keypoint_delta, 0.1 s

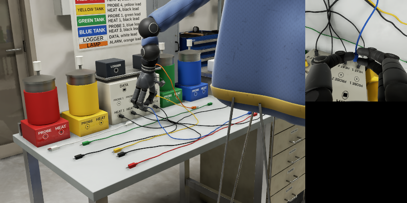R -53 475 1518, -14 97 19, -57 8 -82, 5, tips 0 -15 159, 15 11 159, -15 13 160. Base. Camera 575, -1 28 96, 100 3 0

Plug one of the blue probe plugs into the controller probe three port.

R514496531502500500506500510t500507496i500495498m500494497 B500500500
